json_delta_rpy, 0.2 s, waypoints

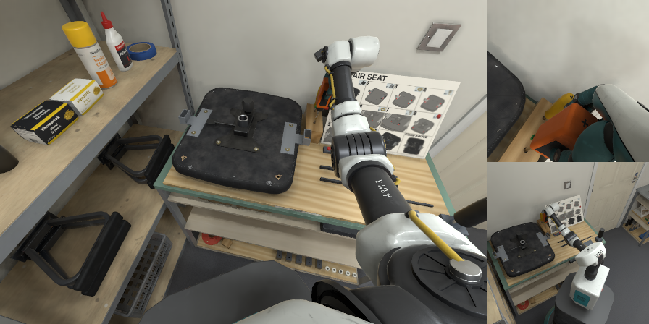R 619 -568 237, 4 1 -100, 87 -49 3, 36, tips 17 20 124, 24 70 125, 5 70 125, -11 43 56, -22 42 51. Base. Head -20 50. Camera 74 -32 677, 59 -22 -78, -34 -94 0

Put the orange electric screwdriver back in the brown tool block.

{"arm": {"position": {"x": 0.1, "y": 0.2, "z": -4.2}, "grip": 0.22, "thumb": {"thumb_x": 1.7, "thumb_y": 35.0, "thumb_z": -12.0}, "index": {"index_x": -1.8, "index_y": -17.0, "index_z": -4.4}, "middle": {"middle_x": -0.3, "middle_y": -16.4, "middle_z": -6.4}, "ring": {"ring_x": -0.1, "ring_y": 0.1, "ring_z": -0.1}, "little": {"little_x": 0.7, "little_y": -0.8, "little_z": 0.7}}, "base": {"forward": 0.1, "left": 0.0, "turn_left": 0.0}}
